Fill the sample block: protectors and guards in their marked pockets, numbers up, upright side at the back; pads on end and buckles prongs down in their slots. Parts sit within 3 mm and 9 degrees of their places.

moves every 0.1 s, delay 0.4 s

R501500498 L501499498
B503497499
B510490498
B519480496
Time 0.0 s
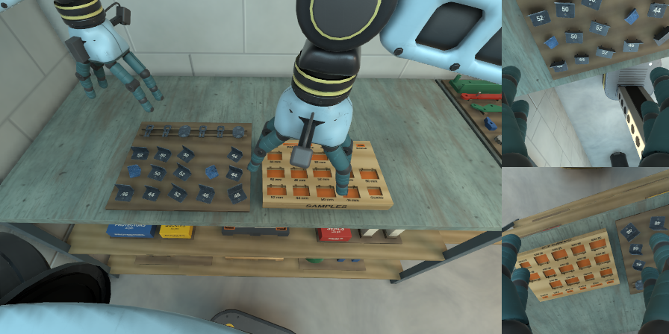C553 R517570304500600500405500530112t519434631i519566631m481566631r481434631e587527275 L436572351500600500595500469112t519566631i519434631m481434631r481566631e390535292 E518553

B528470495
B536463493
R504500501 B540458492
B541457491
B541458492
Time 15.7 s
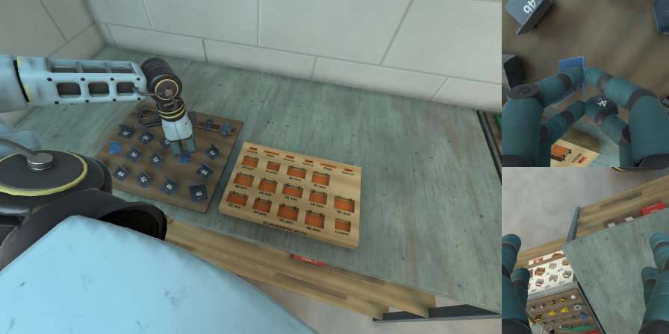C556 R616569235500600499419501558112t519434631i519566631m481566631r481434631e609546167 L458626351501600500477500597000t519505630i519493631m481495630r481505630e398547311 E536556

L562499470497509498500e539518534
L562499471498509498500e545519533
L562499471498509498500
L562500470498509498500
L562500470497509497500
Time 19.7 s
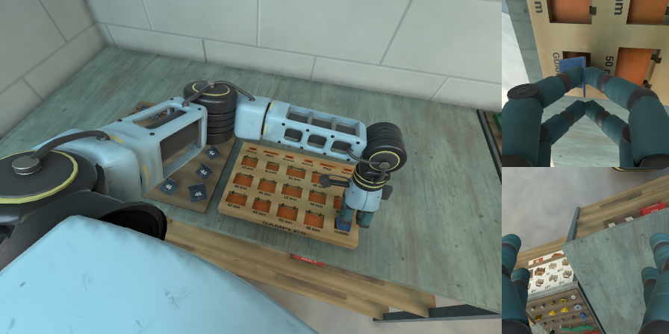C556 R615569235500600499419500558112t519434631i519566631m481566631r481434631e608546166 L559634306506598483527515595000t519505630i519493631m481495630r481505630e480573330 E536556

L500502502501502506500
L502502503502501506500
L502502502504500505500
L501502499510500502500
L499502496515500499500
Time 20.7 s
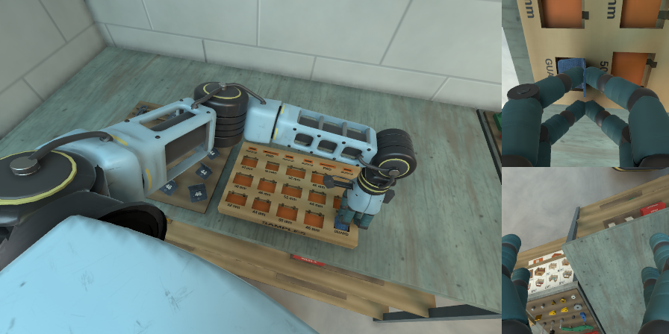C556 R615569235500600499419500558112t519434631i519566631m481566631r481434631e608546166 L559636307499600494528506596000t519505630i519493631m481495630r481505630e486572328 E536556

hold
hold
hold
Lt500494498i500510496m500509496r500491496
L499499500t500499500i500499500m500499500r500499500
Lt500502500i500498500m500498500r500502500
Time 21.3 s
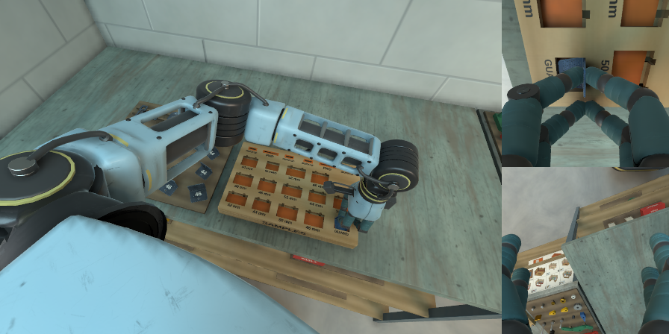C556 R615569235500600499419500558112t519434631i519566631m481566631r481434631e608546166 L559636306500600499528501596000t519505630i519493631m481495630r481505630e486572328 E536556

Lt500504500i500496500m500496500r500504500
Lt500512500i500490500m500491500r500510500
Lt500513500i500488500m500490500r500511500
Lt500509500i500492500m500491500
Lr500506500
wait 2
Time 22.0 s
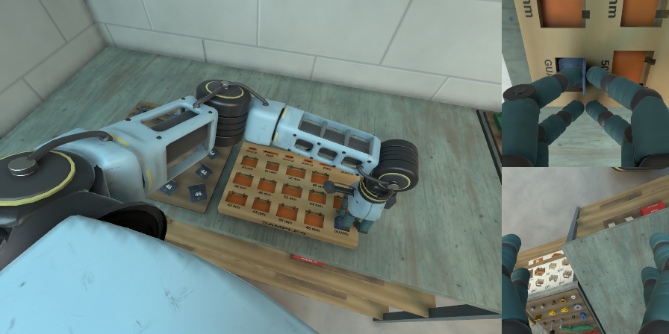C556 R615569235500600499419500558112t519434631i519566631m481566631r481434631e608546166 L559636306500600499528501596015t519516631i519484631m481486631r481513631e486571328 E536556

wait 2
L498498500
L498497500
L499494500
L499491499
L498487500
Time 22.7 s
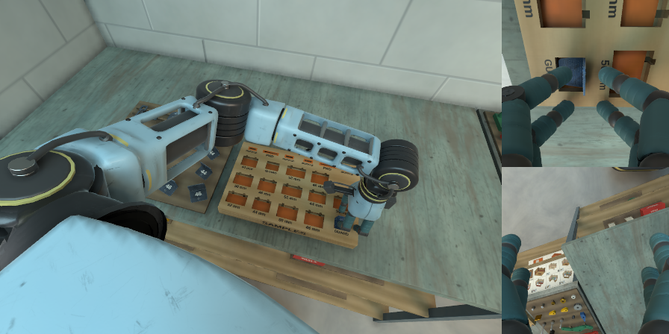C556 R615569235500600499419500558112t519434631i519566631m481566631r481434631e608546166 L559636306500600499528501596023t519519631i519480631m481481631r481519631e486571328 E536556

L497481500
L491477503500499500500
L481477507
L467481512500498500500
L454486517500498500500
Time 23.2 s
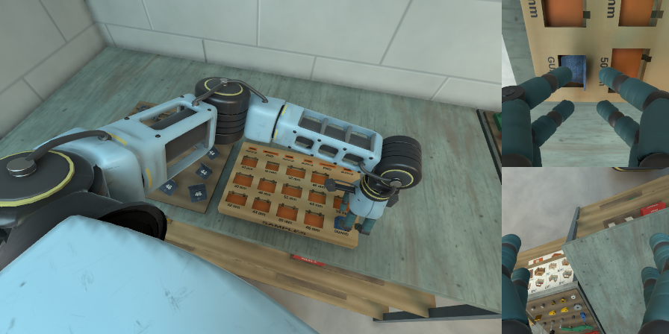C556 R615569235500600499419500558112t519434631i519566631m481566631r481434631e608546166 L559632306500600499528501596023t519519631i519480631m481481631r481519631e486570329 E536556

L444492521500497500500
L438496524500497501500
L435498525500496501500
L434499525500496501500
L434500525500496501500
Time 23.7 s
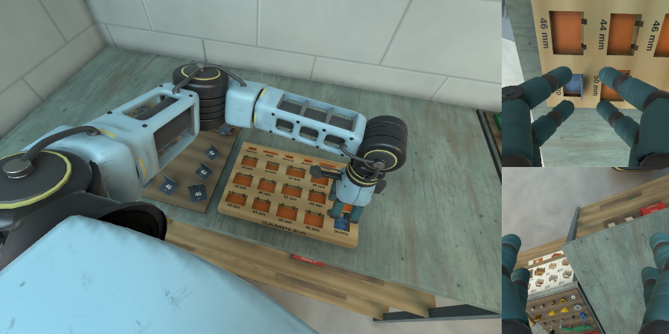C556 R615569235500600500419500558112t519434631i519566631m481566631r481434631e608546166 L544625312501600499525500597023t519519631i519480631m481481631r481519631e473567335 E536556

L433500524500496501500
L433500524500496501500
L433500525
L433500525500497501500
L433500525500496501500
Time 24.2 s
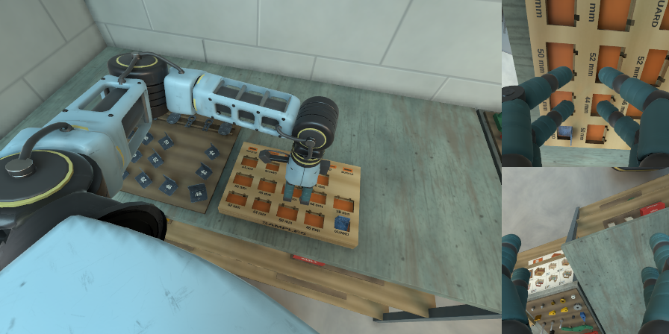C556 R616569235500600500419500558112t519434631i519566631m481566631r481434631e608546166 L518625322501600499519500598023t519519631i519480631m481481631r481519631e446565338 E536556

L433500525500496501500
L434500525500496500500
L434500525500496500500
L434500525
L434499524501496501500
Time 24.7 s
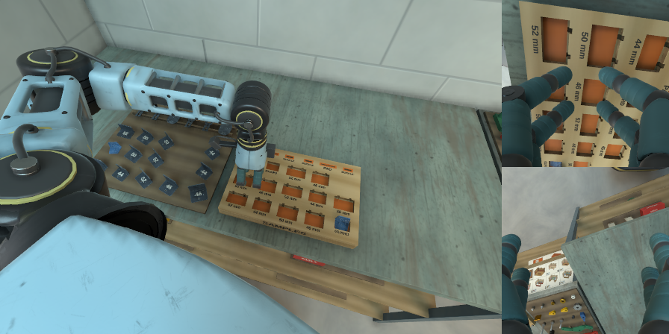C556 R616569235500600500419500558112t519434631i519566631m481566631r481434631e609546166 L495625332501600499515500599023t519519631i519480631m481481631r481519631e419558329 E536556

L434499524501496501500
L435499524501496501500e470483462
L435499525500496501500
L435500525500496500500
L434500525500496500500
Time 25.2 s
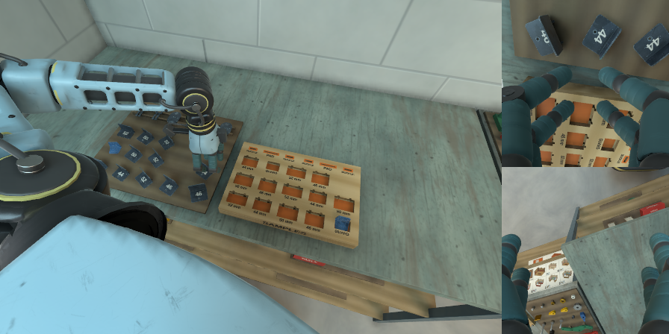C556 R616569235500600499419500558112t519434631i519566631m481566631r481434631e609546166 L466625343501600500509500600023t519519631i519480631m481481631r481519631e400549314 E536556

L434500524501496501500
L434499524501497501500
L434499524501497501500
L434499524501496500500e495498487
L435500524501496500500e496501490
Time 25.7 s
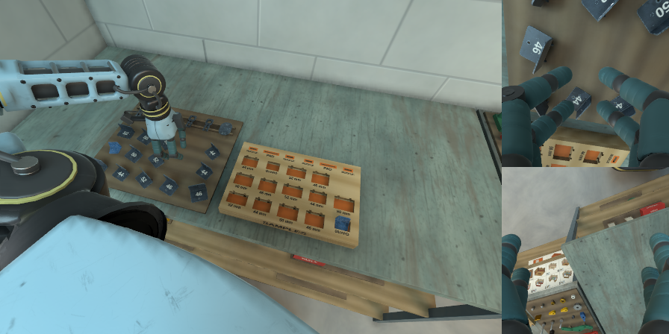C556 R616569235500600499419500558112t519434631i519566631m481566631r481434631e609546166 L443625352501600499505501600023t519519631i519480631m481481631r481519631e393544301 E536556

L435500524501496501500
L437504523500497501500
L440508522500497501500
L449513519501497501500
L460518515
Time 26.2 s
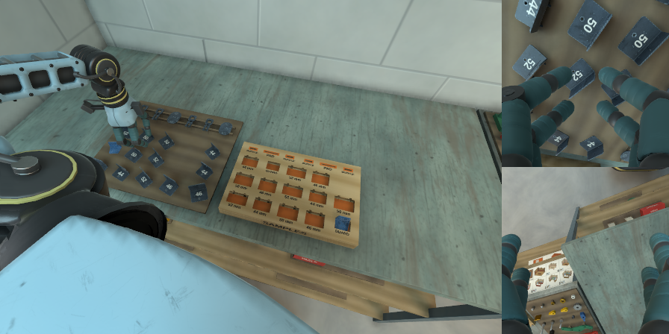C556 R616568235500600499419500558112t519434631i519566631m481566631r481434631e609546167 L417625362501600500500500600023t519519631i519480631m481481631r481519631e391542296 E536556

L473519510501498501500
R500500499 L484518505
L493513502
hold
hold
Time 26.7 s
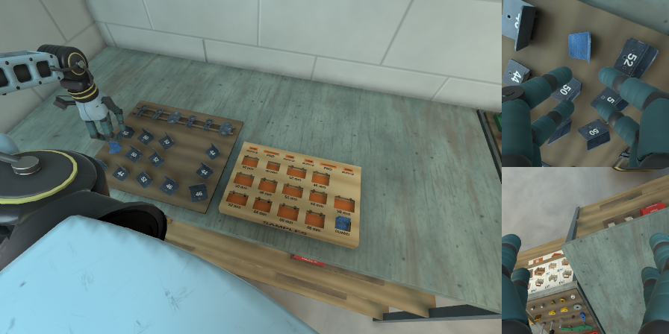C556 R616568235500600499419501558112t519434631i519566631m481566631r481434631e609546166 L397630369501600500496500600023t519519631i519480631m481481631r481519631e392544300 E536556

hold
hold
hold
hold
L501499498
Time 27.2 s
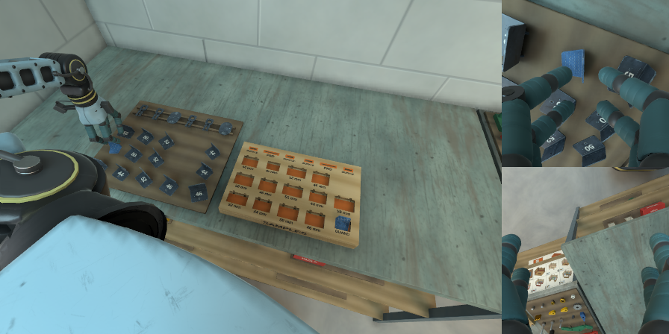C556 R616568236500600499419501558112t519434631i519566631m481566631r481434631e609546167 L396634370501600500495500600023t519519631i519480631m481481631r481519631e393545301 E536556

hold
L501499498
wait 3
L500507498500501500500t500495500i500505500m500504500r500496500
L500515498501502500500
L500518498t500495500i500505500
L500517498t500495500i500505500m500504500r500496500
L499511498t500495500i500505500r500496500
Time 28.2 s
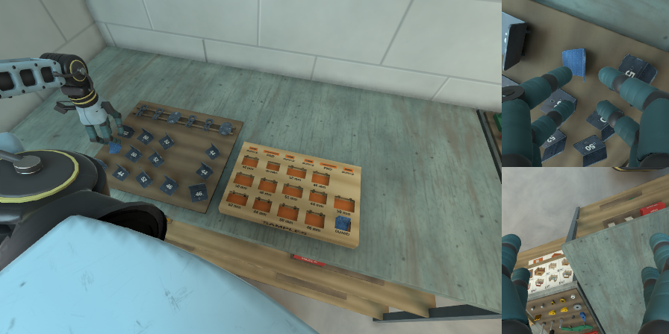C556 R616568236500600499419501558112t519434631i519566631m481566631r481434631e609546167 L396634370501600500496500600021t519519631i519481631m481482631r481519631e393545301 E536556

Lt500495500i500505500m500504500r500496500
Lt500495500i500505500m500504500r500496500
L500500499t500495500i500505500r500496501
Lt500495500i500505500m500504501r500496501
Lt500499500i500503500r500496500
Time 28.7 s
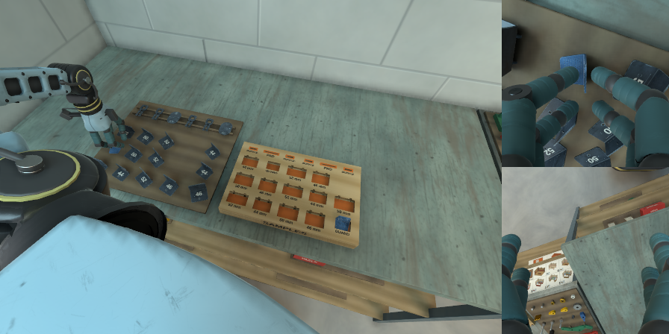C556 R616568236500600499419501558112t519434631i519566631m481566631r481434631e609546167 L396640370501600501497499600007t519511631i519488631m481487631r481514631e394546303 E536556

Li500500499m500504501r500494500
L500499499t500498499i500503498m500501499r500498499
L500497499t500493497i500510496m500507496r500492496
L500494499t500488494i500517492m500514492r500486492
L500488499t500486493i500521489m500518490r500482490
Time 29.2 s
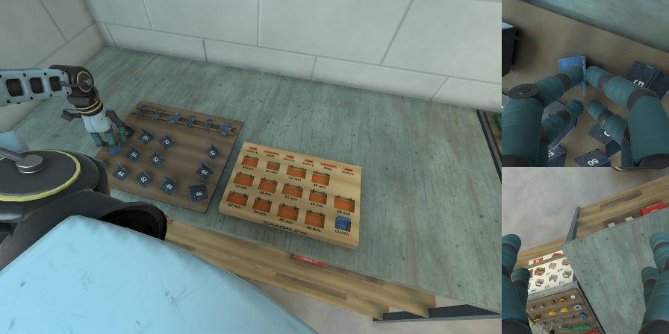C556 R616568236500600499419501558112t519434631i519566631m481566631r481434631e609546167 L396640370500600501497499600000t519507632i519492632m481492631r481507631e394546303 E536556

L501481499
L505472498r500484491e494497488
L510465497499501500500
L523463495
L536467493498502499500
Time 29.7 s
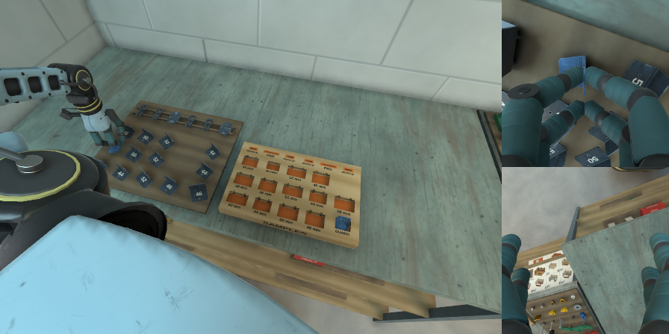C556 R616568236500600499419501558112t519434631i519566631m481566631r481434631e609546167 L396637370500600501497499600000t519505631i519493631m481494630r481505630e393545302 E536556

L550476491498503499500
L560485489497505498500
L567493488497505498500
L569497488497505498500
L570499487497505498500
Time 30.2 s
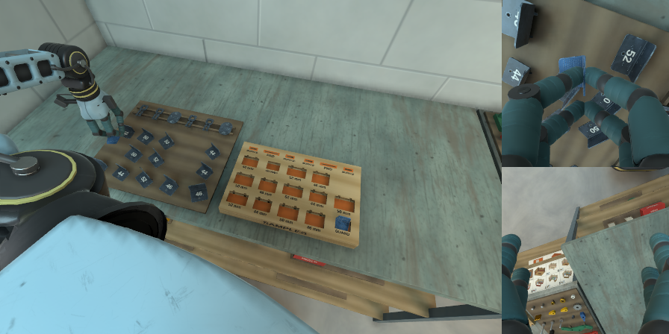C556 R616568236500600499419501558112t519434631i519566631m481566631r481434631e609546167 L406625368501600499499501600000t519505631i519493631m481494630r481505630e392543298 E536556

L570499487497505498500
L571499487497505498500
L571499487497505498500
L570500487497505498500
L570500487497505498500
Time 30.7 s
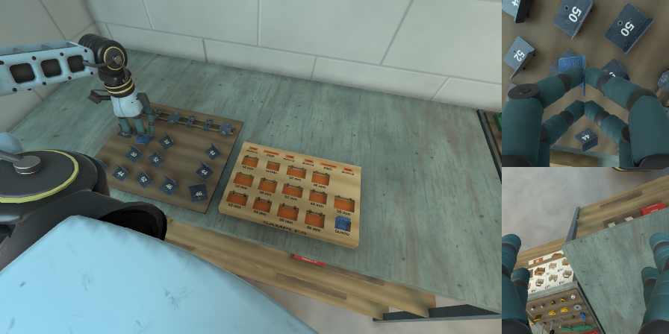C556 R616568236500600499419501558112t519434631i519566631m481566631r481434631e609546167 L433623364502600496506504600000t519505631i519493631m481494630r481505630e394544304 E536556

L570500487498505497500
L570499487498505497500
L570499487498505498500e535514534
L570499488497505498500e541514534
L570499488497505498500e545511533
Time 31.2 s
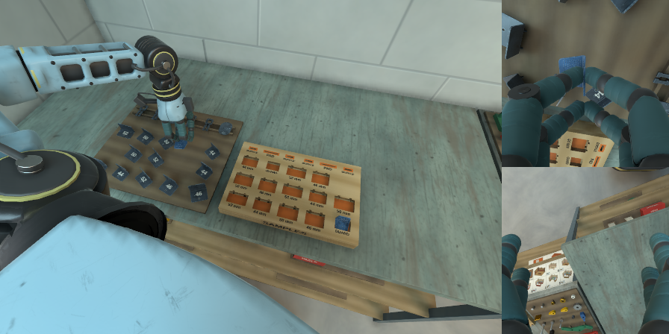C556 R616568235500600499419501558112t519434631i519566631m481566631r481434631e609546167 L462623359504600492513508599000t519505631i519493631m481494630r481505630e402550316 E536556

L570499488497505498500
L570499487498505498500
L568500487498505498500
L564504488498505498500
L558510489498504498500
